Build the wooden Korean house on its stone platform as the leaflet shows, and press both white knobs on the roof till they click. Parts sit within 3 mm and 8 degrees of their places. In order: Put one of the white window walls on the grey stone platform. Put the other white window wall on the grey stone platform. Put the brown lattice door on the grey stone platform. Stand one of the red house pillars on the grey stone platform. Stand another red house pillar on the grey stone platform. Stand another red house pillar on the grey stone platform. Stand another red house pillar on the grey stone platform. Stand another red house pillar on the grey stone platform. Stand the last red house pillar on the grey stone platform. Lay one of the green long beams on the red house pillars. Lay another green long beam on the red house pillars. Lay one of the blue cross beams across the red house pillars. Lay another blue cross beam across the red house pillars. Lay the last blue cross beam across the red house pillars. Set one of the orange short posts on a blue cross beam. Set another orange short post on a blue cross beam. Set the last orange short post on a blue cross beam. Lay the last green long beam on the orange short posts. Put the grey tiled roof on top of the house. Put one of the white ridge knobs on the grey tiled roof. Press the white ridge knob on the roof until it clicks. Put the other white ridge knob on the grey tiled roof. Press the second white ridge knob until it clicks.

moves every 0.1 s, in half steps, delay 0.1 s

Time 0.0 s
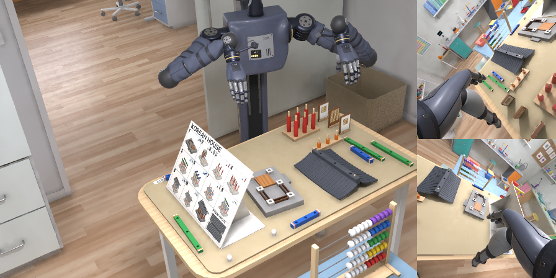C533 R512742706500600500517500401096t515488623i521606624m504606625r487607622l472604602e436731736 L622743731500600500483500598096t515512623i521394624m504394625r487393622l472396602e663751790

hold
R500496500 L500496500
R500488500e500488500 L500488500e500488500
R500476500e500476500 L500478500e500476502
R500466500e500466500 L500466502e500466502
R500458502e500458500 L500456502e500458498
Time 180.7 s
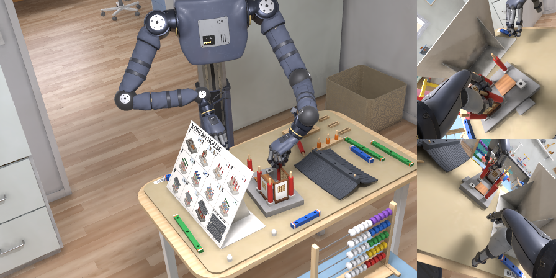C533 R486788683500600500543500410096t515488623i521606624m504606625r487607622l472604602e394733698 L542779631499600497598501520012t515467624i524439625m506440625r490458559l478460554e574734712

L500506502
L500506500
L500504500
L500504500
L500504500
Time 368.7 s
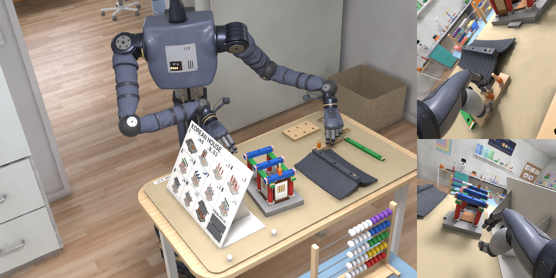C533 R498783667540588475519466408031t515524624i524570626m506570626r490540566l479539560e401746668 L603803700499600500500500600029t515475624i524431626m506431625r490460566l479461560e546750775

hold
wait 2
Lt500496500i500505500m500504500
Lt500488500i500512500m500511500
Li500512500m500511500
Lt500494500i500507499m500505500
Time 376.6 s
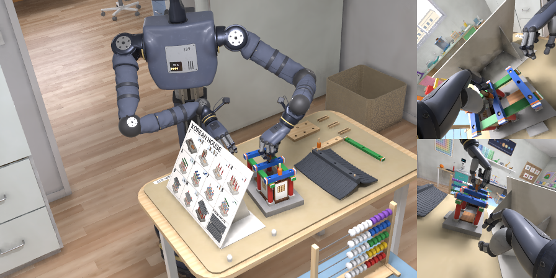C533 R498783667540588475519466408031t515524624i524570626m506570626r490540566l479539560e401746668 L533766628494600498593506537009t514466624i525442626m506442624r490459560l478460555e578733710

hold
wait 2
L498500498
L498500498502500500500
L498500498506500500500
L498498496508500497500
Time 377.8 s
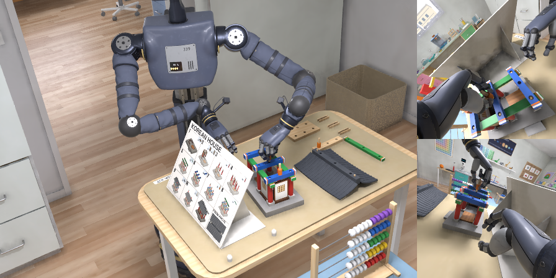C533 R498783667540588475519466408031t515524624i524570626m506570626r490540566l479539560e401746668 L532766627495600503593503537009t514466624i525442626m506443625r490459560l478460555e577733707

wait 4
Lt502496499i499503499
hold
hold
hold
L498502500
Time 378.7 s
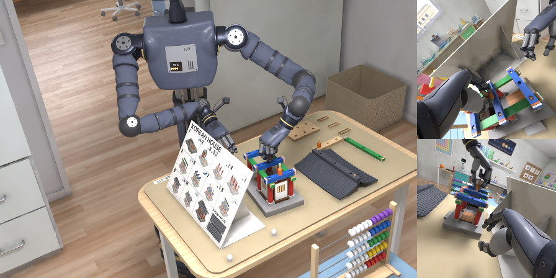C533 R498783667540588475519466408031t515524624i524570626m506570626r490540566l479539560e401746668 L532766627495600503593503537009t515466624i525442626m506443624r490459560l478460555e577733707

L498504500
L498504500
L500504500
L500504500
L500504500
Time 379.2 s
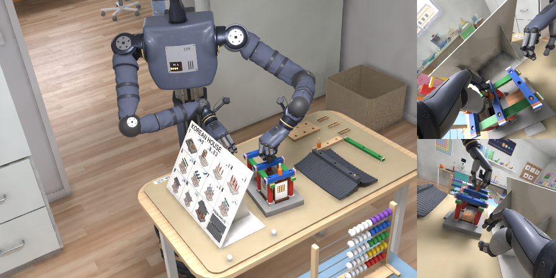C533 R498783667540588475519466408031t515524624i524570626m506570626r490540566l479539560e401746668 L532766627495600503593503537009t515466624i525442626m506443624r490459560l478460555e576733707

L500504500
L500504500
Lt501495499
Li499504499
L500500500
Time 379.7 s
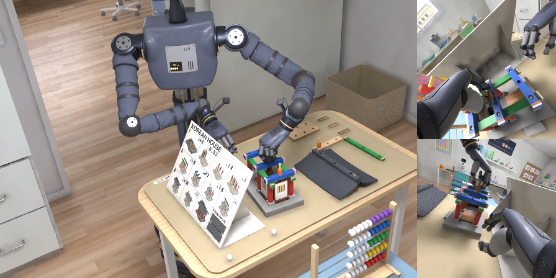C533 R498783667540588475519466408031t515524624i524570626m506570626r490540566l479539560e401746668 L532768627495600503593503537009t515466624i525442626m506443624r490459560l478460555e576734707

hold
hold
L500506500
L502510500
L502508500
hold
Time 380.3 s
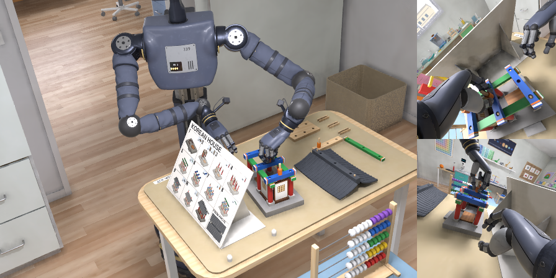C533 R498783667540588475519466408031t515524624i524570626m506570626r490540566l479539560e401746668 L532769627495600503593503537008t515466624i525442626m506443625r490459560l478460555e576734707

hold
hold
hold
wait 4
Lt501498499i499502499
Lt500499500i500501500
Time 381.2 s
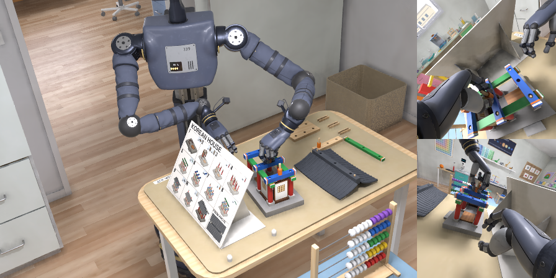C533 R498783667540588475519466408031t515524624i524570626m506570626r490540566l479539560e401746668 L532769627495600503593503537008t515466624i525442626m506443625r490459560l478460555e576734707

Lt500501500i500499500m500498500
Lt500503500i500497500m500497500
Lt500504500i500496500m500495500
Lt500507500i500490500m500493501r500500501l500500501
Lm500492501r500501503l500501502
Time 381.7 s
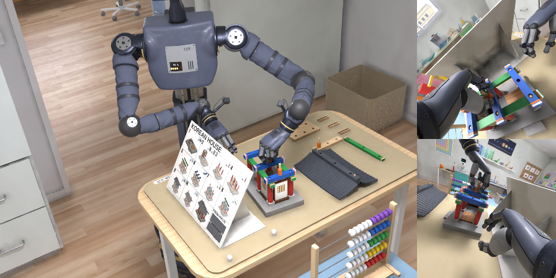C533 R498783667540588475519466408031t515524624i524570626m506570626r490540566l479539560e401746668 L532769627495600503593503537014t515469624i524439626m506440624r490459560l478460555e576734707

Li499494499r500502503l501502503
Lr500501503l501501503
Ll500500502
Lr500500502
Ll500500501
hold
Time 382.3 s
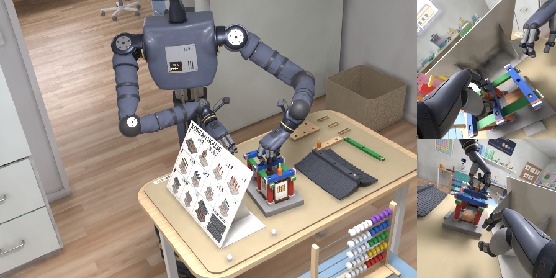C533 R498783667540588475519466408031t515524624i524570626m506570626r490540566l479539560e401746668 L532769627495600503593503537028t515475624i524431625m506432625r490460565l478461559e576734707

Li500501500
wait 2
L498490502
L498478502
L498468500
L498462500
L498460500
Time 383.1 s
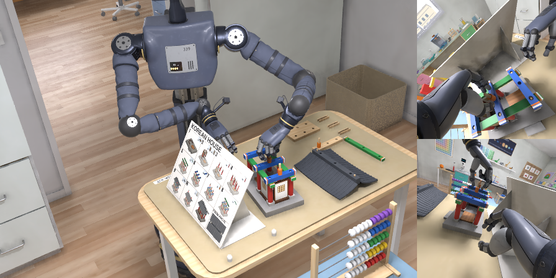C533 R498783667540588475519466408031t515524624i524570626m506570626r490540566l479539560e401746668 L532764627495600502593504537028t515475624i524432625m506432625r490460565l479461559e577733707

L500462500
L500470500
L500480500
L500490500
hold
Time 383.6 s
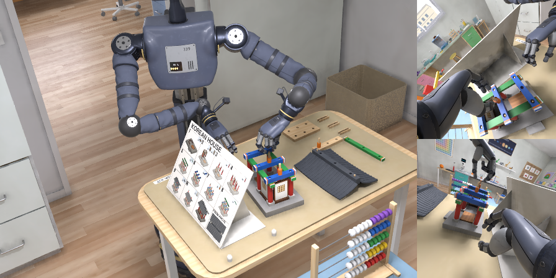C533 R498783667540588475519466408031t515524624i524570626m506570626r490540566l479539560e401746668 L532756627495600502593503537028t515475624i524432625m506432625r490460565l479461559e578730705

hold
L515498515500496500500i500499500m500499500
L530498532500490498500
R500500502 L545498545498484498500
L554498555498482496500
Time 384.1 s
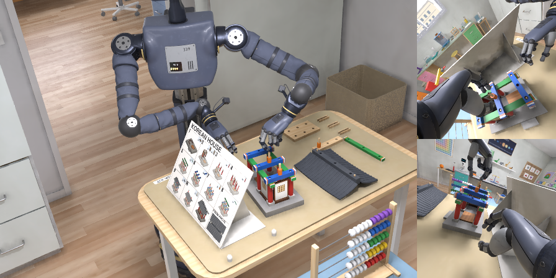C533 R498783667540588475519466408031t515524624i524570626m506570626r490540566l479539560e401746668 L536756632496600502591503542028t515475624i524431625m506431626r490460565l479461559e580728710

L558498554500482496500
L554500553500482496500e525456580
L550502551500480496500e507488580
L550502553500478498500e493516579
L550506557500474498500
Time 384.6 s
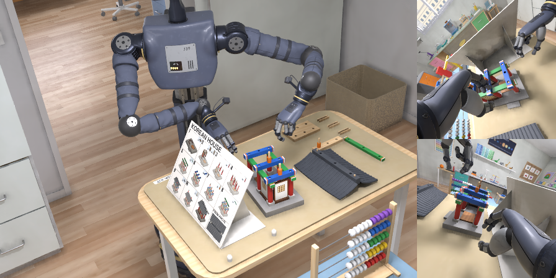C533 R498783667540588475519466408031t515524624i524570626m506570626r490540566l479539560e401746668 L551756646499600500582501558029t515475624i524431625m506431626r490460565l479461559e588718731

L552510561502470498500
L554514560502470500500
L554518556502470500500
L552522557502470500500
L552526561502470500500
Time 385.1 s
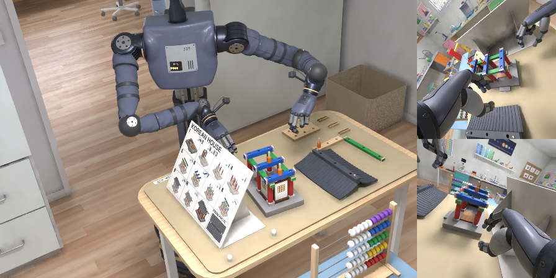C533 R498783667540588475519466408031t515524624i524570626m506570626r490540566l479539560e401746668 L565758661499600499563501577029t515475624i524431625m506431626r490460565l479461559e580730752

L550528561502470500500
L548530559502470500500
L546532555502470498500
L544536553502468498500
L540538551502468500500
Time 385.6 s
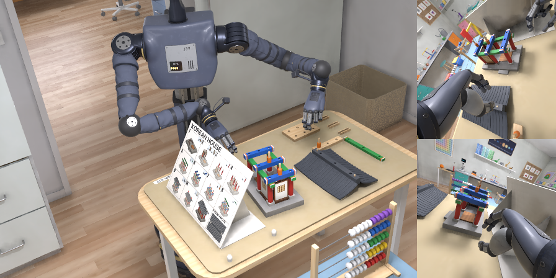C533 R498783667540588475519466408031t515524624i524570626m506570626r490540566l479539560e401746668 L579766677500600500539501592029t515475624i524431625m506431626r490460565l479461559e567737768

L537538550500468500500
L535544546500470500500
L533552544502474500500
L531560540502476498500
L528568534500478498500
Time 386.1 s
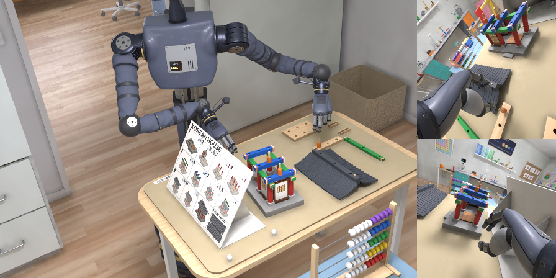C533 R498783667540588475519466408031t515524624i524570626m506570626r490540566l479539560e401746668 L589779690499600500512500599029t515475624i524431625m506431626r490460565l479461559e555742778

L518574523500482500500
L505574510500486500500
L500560502
L500544500
L500532500
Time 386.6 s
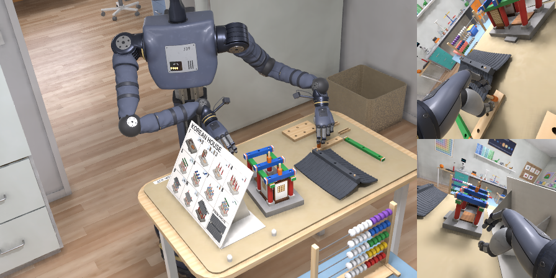C533 R498783667540588475519466408031t515524624i524570626m506570626r490540566l479539560e401746668 L592797694499600500500500600029t515475624i524431625m506431626r490460565l479461559e546748779

L498528502
L498524502
L500516500
L502508500
hold
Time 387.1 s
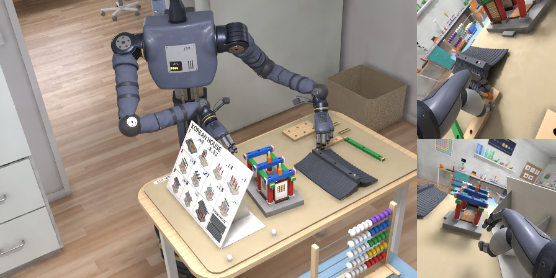C533 R498783667540588475519466408031t515524624i524570626m506570626r490540566l479539560e401746668 L592803694499600500500500600029t515475624i524431625m506431626r490460565l479461559e544750778

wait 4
L500498498
hold
hold
hold
Lt500493500i500507500m500507500
Lt500488500i500512500m500512500
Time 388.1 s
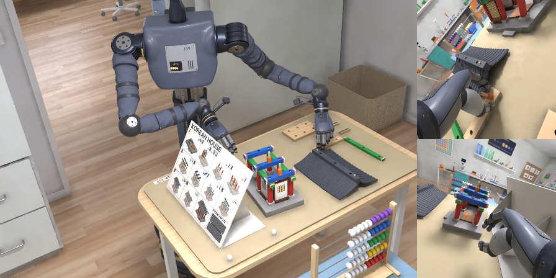C533 R498783667540588475519466408031t515524624i524570626m506570626r490540566l479539560e401746668 L592803694500600500500500600029t515475624i524431625m506431626r490460565l479461559e544750778

Lt500493500i500507500m500506500
Lt501494498i500502499m500503498r500499499l500500499
Lt500499500i500501500m500501500r500500501l500500501
Lt501495499i500504499m500504499r499500500l500500499
Lt501495499r499500498l500499498
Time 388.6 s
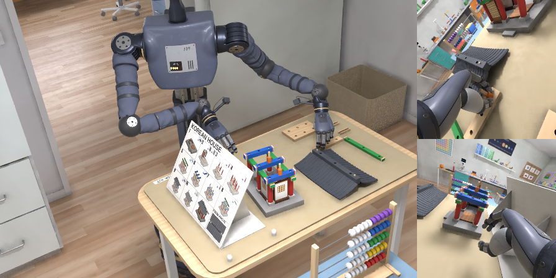C533 R498783667540588475519466408031t515524624i524570626m506570626r490540566l479539560e401746668 L592803694500600500500500600011t515466624i524439625m506440625r491460565l479461559e544750778

Lt501494498i499504499r500500497l501500497
Lr500500497l501500497
Lr500500497l500500498
Ll500499498
L500498500r500499498l500499498
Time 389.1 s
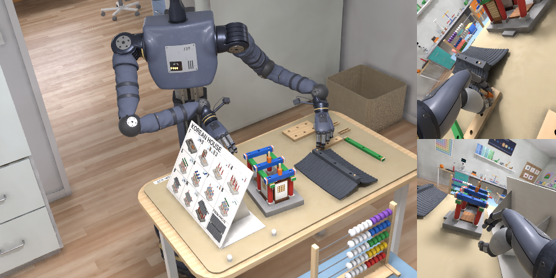C533 R498783667540588475519466408031t515524624i524570626m506570626r490540566l479539560e401746668 L592803694500600500500500600009t515465624i524440626m506442625r490460562l479461556e544750778

L500494500
L500488500
L500484500t500495499r500499499
L500482500
L500480502
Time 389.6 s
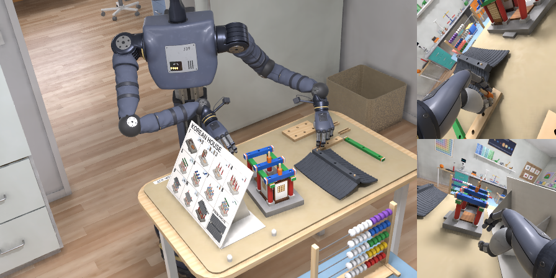C533 R498783667540588475519466408031t515524624i524570626m506570626r490540566l479539560e401746668 L592801694500600500500500600009t515465624i524440626m506442625r490459560l479460554e545749778

L500482502
L500488500
L500494500
L500496500
hold
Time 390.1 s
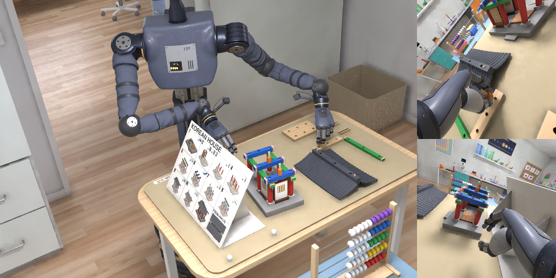C533 R498783667540588475519466408031t515524624i524570626m506570626r490540566l479539560e401746668 L592797694500600500500500600009t515465624i524440625m506442625r490459560l479460554e546748779

hold
L500478500500502500500
L498452498500506500500
L492430497500510500500
L485420493500514500500
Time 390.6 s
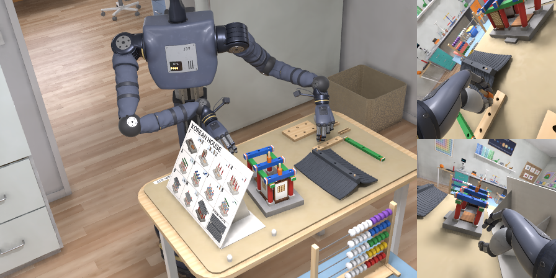C533 R498783667540588475519466408031t515524624i524570626m506570626r490540566l479539560e401746668 L592792694500600500502500600009t515465624i524440625m506442625r490459560l479460554e547746780

L477424488500520500500
L471434484500528500500
L460446477500532502500
L448454469500532502500
L439456462500534500500
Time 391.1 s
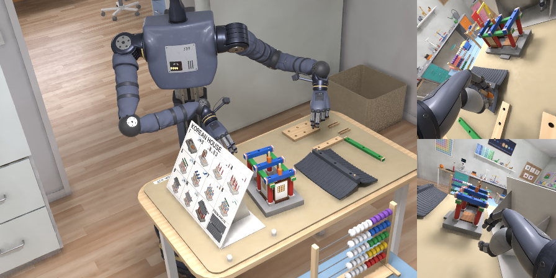C533 R498783667540588475519465408031t515524624i524570626m506570626r490540566l479539560e401746668 L585773690500600500523500597009t515465624i524440625m506442625r490459560l479460554e556740780

L437458458500534500500
L437466456500532502500
L437472458500532502500
L439474458500532500500
L441474458500534500500
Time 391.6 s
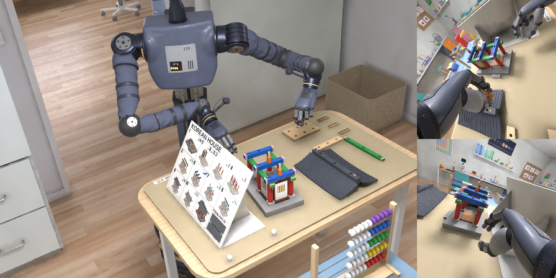C533 R498783667540588475519466408031t515524624i524570626m506570626r490540566l479539560e401746668 L568763679500600500551500586009t515465624i524440625m506442625r490459560l479460554e566736772

L441476458500534502500
L441478456500532502500
L439480452498532500500
L437482452498532500500
L433488452498532502500
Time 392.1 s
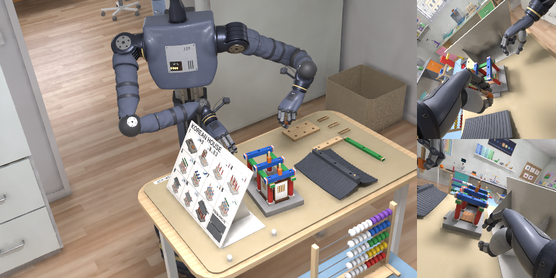C533 R498783667540588475519465408031t515524624i524570626m506570626r490540566l479539560e401746668 L552757667500600501575499566009t515465624i524440625m506442625r490459560l479460554e579730756

L433494454500530502500
L445498460500522502500e535440431
L458502465498514502500t502495499e530432444
L462504469498510502500e521442448
L462506471498510502500e505486450
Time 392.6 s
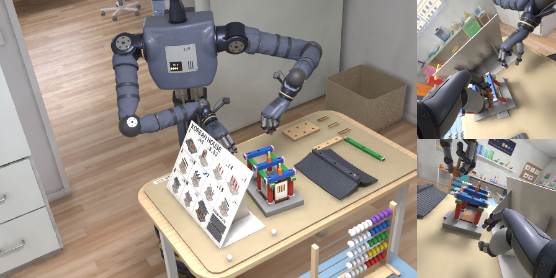C533 R498783667540588475519466408031t515524624i524570626m506570626r490540566l479539560e401746668 L537756656500600501589500546009t515465624i524441625m506442625r490459560l479460554e589714736

L456518467498512502500e484550447
L447530463498514502500
L458534473498510500500
L475534488
L490522499
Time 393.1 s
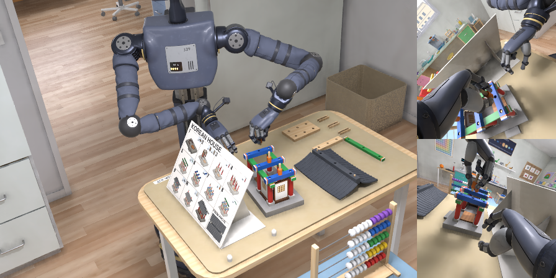C533 R498783667540588475519466408031t515524624i524570626m506570626r490540566l479539560e401746668 L525762648499600501593500537009t515465624i524440626m506442625r490459560l479460554e586723722

hold
hold
Lt500495498m500501500
hold
hold
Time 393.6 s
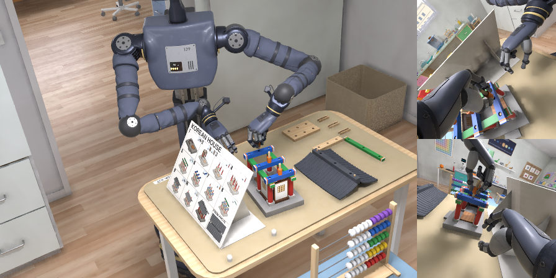C533 R498783667540588475519466408031t515524624i524570626m506570626r490540566l479539560e401746668 L524764647500600500593500537009t515465624i524440626m506442625r490459560l479460554e585725722

hold
hold
hold
L500500500500500502500
L502500500498500504500
L502500500498500504500
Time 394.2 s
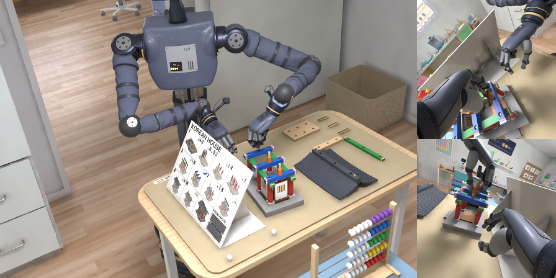C533 R498783667540588475519466408031t515524624i524570626m506570626r490540566l479539560e401746668 L524764647499600500593501537009t515465624i524440626m506442625r490459560l479460554e585725722

L502502500498500506500
L504502500498500506500
L504502500498500506500
L502500500498500506500
L502502500498500506500
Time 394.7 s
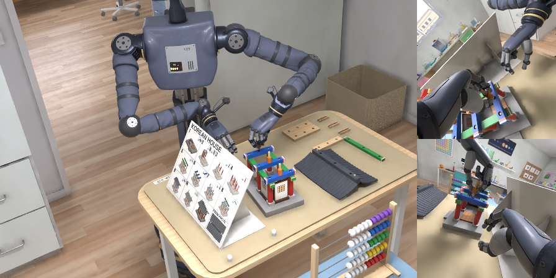C533 R498783667540588475519466408031t515524624i524570626m506570626r490540566l479539560e401746668 L525765647494600498593506536009t515465624i524440626m506442625r490459560l479460554e585724724

L502502500498500506500
L502502500498500506500
L502502500496500506500
L502502502496500506500
L502502502498500504500
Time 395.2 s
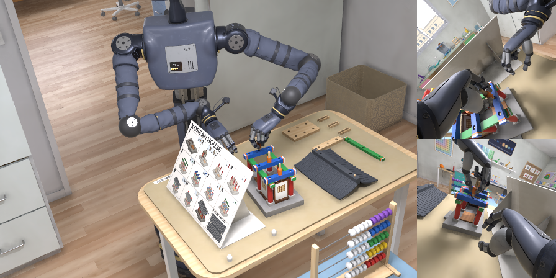C533 R498783667540588475519466408031t515524624i524570626m506570626r490540566l479539560e401746668 L525765647488599496592513536009t515465624i524440626m506442625r490459560l479460554e585725727

L500500502500500504500
L500500500
hold
hold
hold
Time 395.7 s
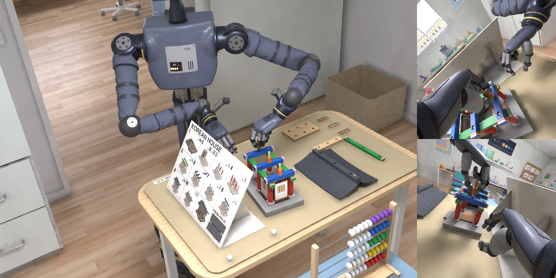C533 R498783667540588475519466408031t515524624i524570626m506570626r490540566l479539560e401746668 L525766647485599496592516536009t515465624i524440626m506442625r490459560l479460554e585725728

hold
hold
hold
hold
hold
L498500500
L496500498
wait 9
L500502502
hold
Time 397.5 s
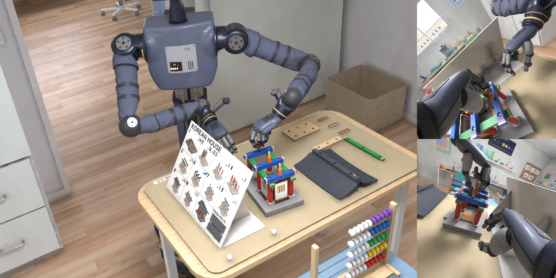C533 R498783667540588475519466408031t515524624i524570626m506570626r490540566l479539560e401746668 L525766647485599496592516536009t515465624i524440626m506442625r490459560l479460554e585725728

L500502500
L500504500
L500506500
L498506500
L498504500
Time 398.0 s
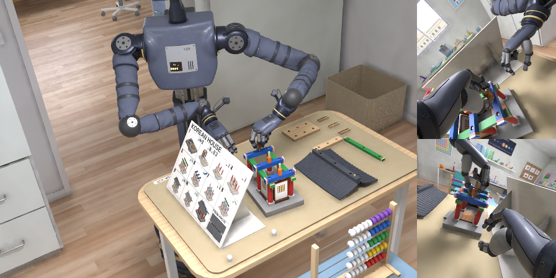C533 R498783667540588475519466408031t515524624i524570626m506570626r490540566l479539560e401746668 L525767647485599496592515536009t515465624i524440626m506442625r490459560l479460554e585726728

L498504500
L500504500
L500504500
hold
hold
